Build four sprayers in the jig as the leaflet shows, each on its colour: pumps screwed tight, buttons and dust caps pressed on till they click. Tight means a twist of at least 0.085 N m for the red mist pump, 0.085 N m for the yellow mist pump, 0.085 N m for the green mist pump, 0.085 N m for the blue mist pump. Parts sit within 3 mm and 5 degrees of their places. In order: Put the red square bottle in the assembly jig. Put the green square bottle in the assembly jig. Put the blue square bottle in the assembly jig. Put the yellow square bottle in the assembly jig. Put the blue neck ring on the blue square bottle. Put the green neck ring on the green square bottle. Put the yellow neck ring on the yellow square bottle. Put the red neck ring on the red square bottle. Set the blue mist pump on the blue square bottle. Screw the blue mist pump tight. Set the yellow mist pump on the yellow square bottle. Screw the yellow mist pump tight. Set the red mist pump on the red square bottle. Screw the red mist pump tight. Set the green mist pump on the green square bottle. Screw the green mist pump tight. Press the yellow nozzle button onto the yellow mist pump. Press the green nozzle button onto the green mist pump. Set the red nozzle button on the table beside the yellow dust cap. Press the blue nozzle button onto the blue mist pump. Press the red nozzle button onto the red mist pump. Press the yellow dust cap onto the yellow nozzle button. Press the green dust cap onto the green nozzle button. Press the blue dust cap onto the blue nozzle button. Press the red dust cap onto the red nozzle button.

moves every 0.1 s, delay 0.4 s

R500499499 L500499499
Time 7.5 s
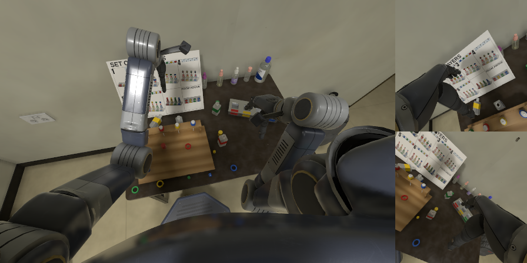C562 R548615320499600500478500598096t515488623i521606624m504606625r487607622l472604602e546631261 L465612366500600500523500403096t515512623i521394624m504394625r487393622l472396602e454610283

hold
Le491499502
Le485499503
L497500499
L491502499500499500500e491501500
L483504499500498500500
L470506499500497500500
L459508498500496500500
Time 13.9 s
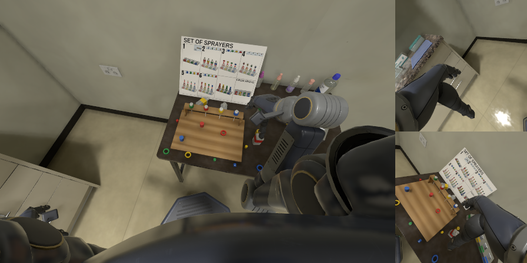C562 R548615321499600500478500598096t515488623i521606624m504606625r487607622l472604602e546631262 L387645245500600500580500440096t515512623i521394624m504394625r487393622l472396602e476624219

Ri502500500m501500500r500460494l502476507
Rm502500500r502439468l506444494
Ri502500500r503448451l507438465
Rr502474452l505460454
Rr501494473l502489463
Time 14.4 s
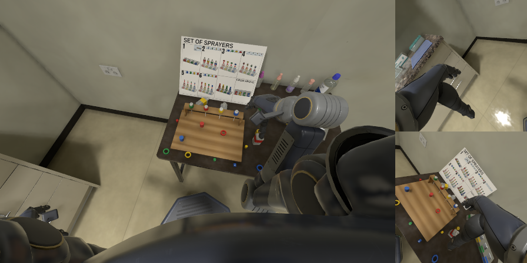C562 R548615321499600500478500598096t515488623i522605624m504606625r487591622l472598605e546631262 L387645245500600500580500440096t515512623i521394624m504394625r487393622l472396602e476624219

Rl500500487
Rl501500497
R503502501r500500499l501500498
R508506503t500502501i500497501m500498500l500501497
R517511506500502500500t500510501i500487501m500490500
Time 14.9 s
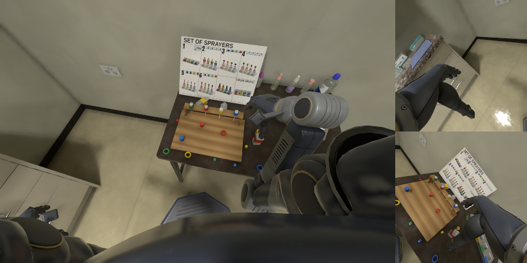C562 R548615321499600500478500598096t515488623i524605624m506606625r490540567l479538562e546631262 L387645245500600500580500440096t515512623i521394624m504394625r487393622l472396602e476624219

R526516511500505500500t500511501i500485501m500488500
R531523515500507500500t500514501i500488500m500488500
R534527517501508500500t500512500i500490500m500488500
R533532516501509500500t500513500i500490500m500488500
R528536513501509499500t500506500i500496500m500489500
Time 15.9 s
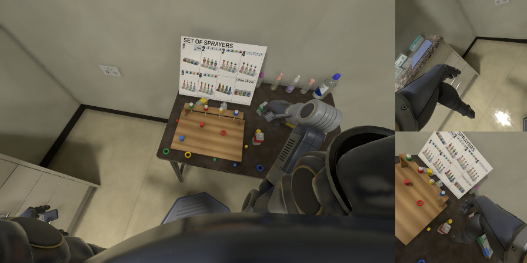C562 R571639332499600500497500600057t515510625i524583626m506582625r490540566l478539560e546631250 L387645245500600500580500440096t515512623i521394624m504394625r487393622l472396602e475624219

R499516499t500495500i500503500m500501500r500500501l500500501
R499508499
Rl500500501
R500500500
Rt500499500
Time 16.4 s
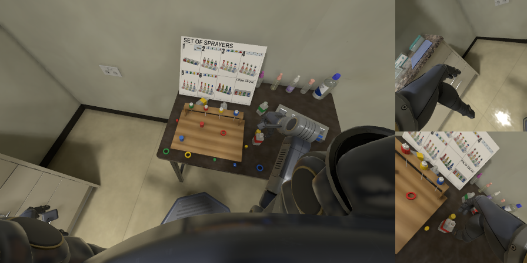C562 R573656334499600500505500600040t516521624i523576625m506576624r490540565l479539559e546630241 L387645245500600500580500440096t515512623i521394624m504394625r487393622l472396602e475624219

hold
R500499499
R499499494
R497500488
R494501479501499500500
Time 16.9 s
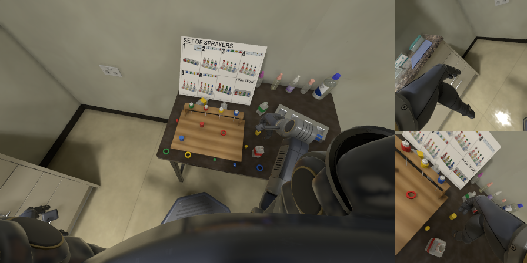C562 R573657334499600500505500600052t515513624i523580625m506580625r490540566l479539560e546630240 L387645245500600500580500440096t515512623i521394624m504394625r487393622l472396602e475624219

R491501471501498500500
R493501473500498500500
R496500482
R498500491
hold
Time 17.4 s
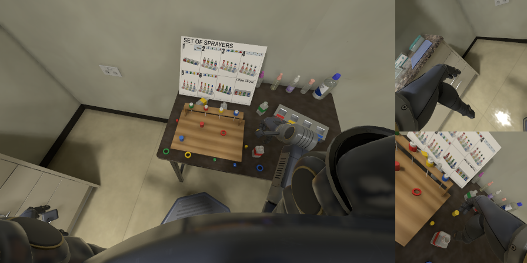C562 R571657325499600501504499600052t515513624i523580625m506580625r490540566l479539560e546627229 L387645245500600500580500440096t515512623i521394624m504394625r487393622l472396602e475624219

hold
hold
R499503494
R498508489
R499514491
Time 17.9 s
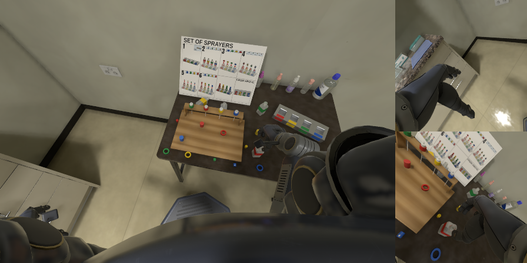C562 R570658321499600501503499600052t515513624i523580625m506580625r490540566l479539560e545624224 L387645245500600500580500440096t515512623i521394624m504394625r487393622l472396602e475624219

R500519495
R500521499
R500520500
R500514500
R500509499t500504500i500496500m500496500
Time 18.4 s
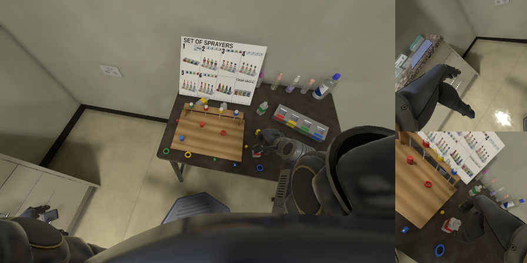C562 R569663317499600501503500600052t515513624i523580625m506580625r490540566l479539560e545622219 L387645245500600500580500440096t515512623i521394624m504394625r487393622l472396602e476624219

Rt500512500i500488500m500489500
R500501500t500512500m500489500
R500500500500499500500t500507500i500493500m500493500
Rt501510498i500496499m500496499r500500499l500500499
Rt502525492i499489497m500489496r500500497l501500497
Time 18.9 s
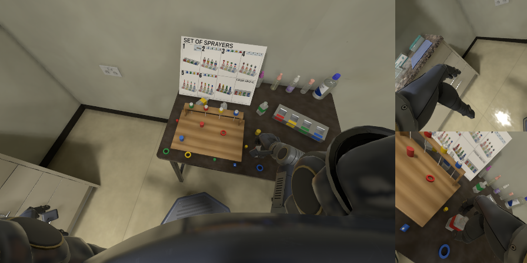C562 R569670317499600501503500600044t515517624i523576625m506576625r490540566l479539560e545621218 L387645245500600500580500440096t515512623i521394624m504394625r487393622l472396602e475624219

Rt504539484i498481494m499482493
Rt504539483i498479494m499481492r500500497
Rt504539482i498477492m499479491r500500497l501500497
Rt504539482m500478491
R500494500t504538484i497478493m500479492r500500497
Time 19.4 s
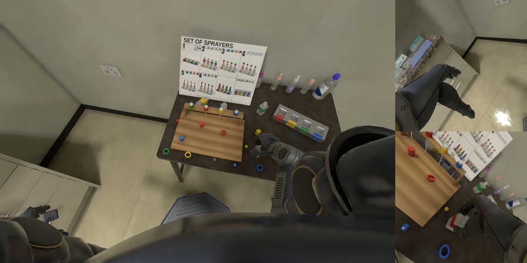C562 R569671317499600500502500600028t515526623i523570625m506570625r490540564l479539558e545621218 L387645245500600500580500440096t515512623i521394624m504394625r487393622l472396602e475624219

R502487502500501500500t504535486i497481494m499481493r500500497l500500498
R510480511500504500500t503531488i497484495m498484494l500500498
R517477522500508500500t503525492i498488497m499488496r500501497l500501498
R524481531500512500500t502520494i498490497m500490496l500501498
R530486537500514500500t502517495i499491498m500491497
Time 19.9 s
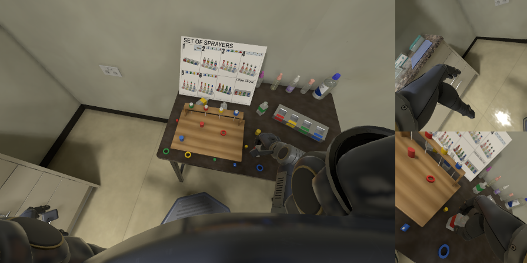C562 R570668318499600501503500600028t515526624i524568625m507569625r490540560l479539554e545622219 L387645245500600500580500440096t515512623i521394624m504394625r487393622l472396602e475624219

R534489540500515500500t502515496i499492498m499492497r500501499l500501499
R535490541500515500500t502519495i499490498m499491497
R534492541500515499500t503527491i498486496m499487495r500502499l500501499
R532493541500515499500t503533488i498484495m500484494
R532493540500516499500i498483495
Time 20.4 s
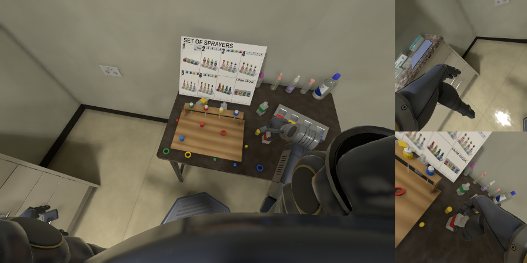C562 R584659335499600501525500597029t515525624i524569625m506569625r490540557l479540552e545630244 L387645245500600500580500440096t515512623i521394624m504394625r487393622l472396602e475624219

R532493540500516499500t503534487i498482495m500483494r499501499l500501500
R531496539501515499500
R530501537501514499500t503532488i499483495m499484494
R524508530501511499500t503529490i499485496m499486495
R517514522501508499500t502526491i499487496m499487495
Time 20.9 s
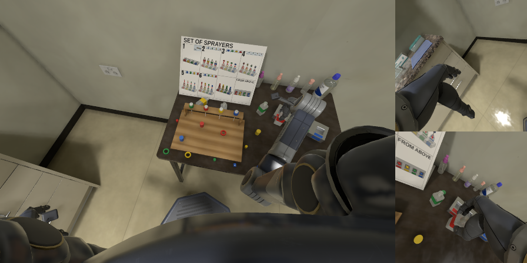C562 R602655358499600500552501585028t516525624i523568625m507568625r490542556l478541551e548628275 L387645245500600500580500440096t515512623i521394624m504394625r487393622l472396602e475624219

R509515511t502523493i498489497m499489496
R503512502500501499500t501521494i498490497m499490496
R500507498t501520495m499491497
Rt501519495i499491498
R499500499
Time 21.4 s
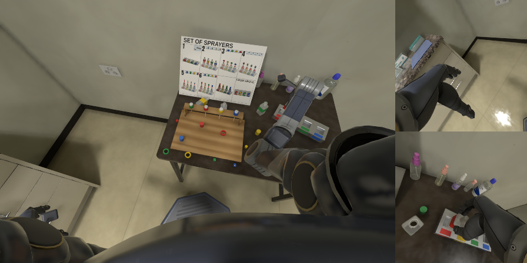C562 R613660373499600501567500574028t516525624i524568625m507568625r490543556l478542551e552622291 L387645244500600500580500440096t515512623i521394624m504394625r487393622l472396602e475624219

Rt502522493i499490497m500490496
Rt502524493i499488497m500489496
Rt502525492m500488495
Rt502528491i499486496m499487495
hold
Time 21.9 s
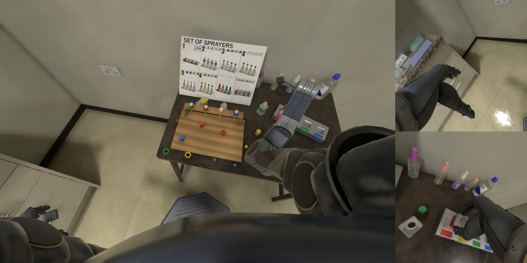C562 R613661373499600500567500574029t515525624i523568625m506568625r490543556l478542551e552622290 L387645244500600500580500440096t515512623i521394624m504394625r487393622l472396602e475624219

Ri498487496
Rt503527491
hold
Rt503526492i499488497m500488496
R500498500501500500500
R501497501
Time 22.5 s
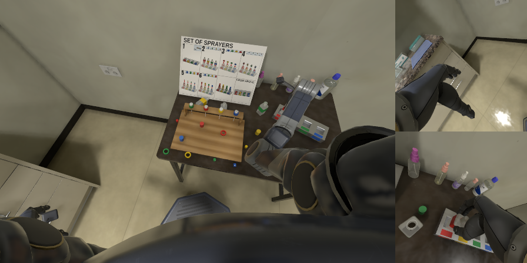C562 R613662373500600500567500574028t515525624i524568625m506568625r490543556l478542551e552622290 L387645245500600500580500440096t515512623i521394624m504394625r487393622l472396602e475624219

R502497501501500500500t502525492
Rt502524493i498488497m499488496
Rt502523493i498489497m499489496
Rt502522493
Rt502522494
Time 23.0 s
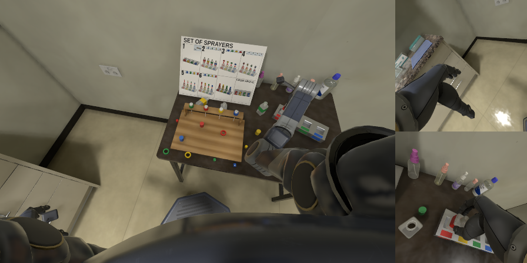C562 R614661374500600501567499574028t516525624i524568625m507568625r490543556l478542551e552622291 L387645245500600500580500440096t515512623i521394624m504394625r487393622l472396602e475624219

hold
R500500500501499499500t502524493i499488497m500488496
R500501500
R499503499
R499504499
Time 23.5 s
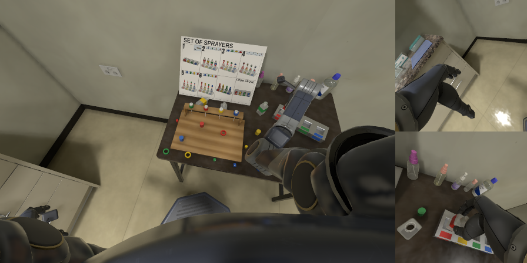C562 R614661374499600502567499574028t516525624i523568625m506568625r490543556l478542551e552622291 L387645245500600500580500440096t515512623i521394624m504394625r487393622l472396602e475624219

R500504499
R500504499
R500504499t502523493i499489497m499489496
R500506499
R500499499
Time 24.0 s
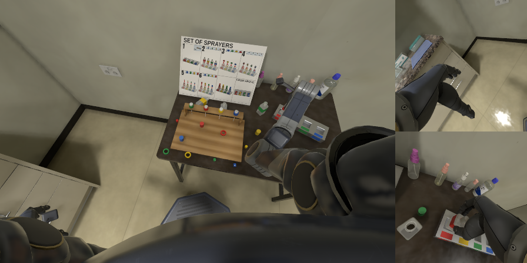C562 R614663374500600503566498575028t515525624i524568625m507568625r490543556l478542551e552623290 L387645245500600500580500440096t515512623i521394624m504394625r487393622l472396602e475624219

hold
hold
hold
hold
hold
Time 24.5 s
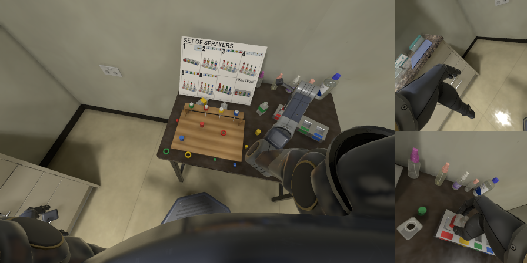C562 R614663374500600503566498575028t516525624i524568625m506568625r490543556l478542551e553623290 L387645245500600500580500440096t515512623i521394624m504394625r487393622l472396602e476624219

R500498499t502525492i498488497m500488496
R500496499t502526492
R500495500
R500494500m499488495
hold
